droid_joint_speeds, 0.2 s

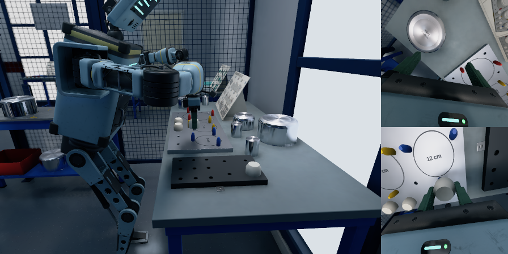R joints 103 42 -88 118 84 -91 76, 419 -163 110, 2 -1 -100, -1 -100 1, 48. L joints 131 84 -105 116 -94 91 -114, 410 464 188, 14 10 -99, 57 -82 0, 110. Torso joints 460. Base. Camera 361 -1017 406, 4 94 -34, 100 -5 -1

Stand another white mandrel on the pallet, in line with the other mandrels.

[-0.08, -0.40, -0.04, 0.40, -0.08, -0.06, 0.80, 0.65, -0.02, 0.00, -0.02, 0.00, -0.01, -0.02, 0.00, 0.00, 0.005, 0.000, 0.000, 0.00]
